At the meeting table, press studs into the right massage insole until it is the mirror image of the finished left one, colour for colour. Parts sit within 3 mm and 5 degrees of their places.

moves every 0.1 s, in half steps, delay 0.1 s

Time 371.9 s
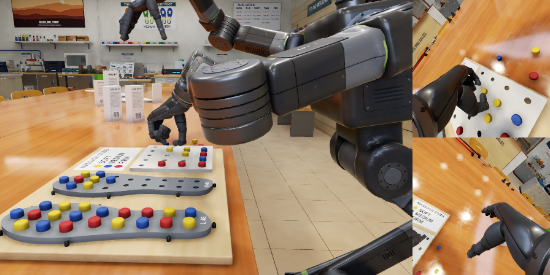C512 R456474476500600500400500508096t515488623i521606624m504606625r487607622l472604602e519466531 L477547439500600500586500449012t518472607i518435608m507456574r490460566l479461559e509507348

L502500500
L502504498
L502508498
L500510498
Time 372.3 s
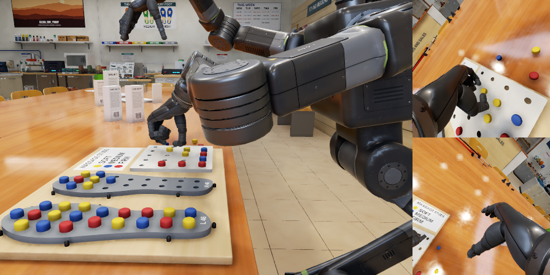C512 R456474476500600500400500508096t515488623i521606624m504606625r487607622l472604602e519466531 L477547439500600500586500449012t518472607i518435608m507456574r490460566l479461559e509507348

L500510498
L500510498
L502508498
hold
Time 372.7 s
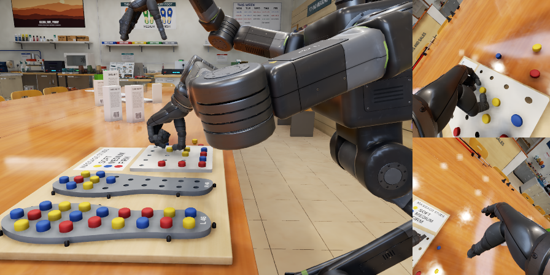C512 R456474476500600500400500508096t515488623i521606624m504606625r487607622l472604602e519466531 L476550439500600500586500449012t518472607i518435608m507456574r490460566l479461559e510508348

L502500500
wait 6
L502498498
hold
hold
L502498500
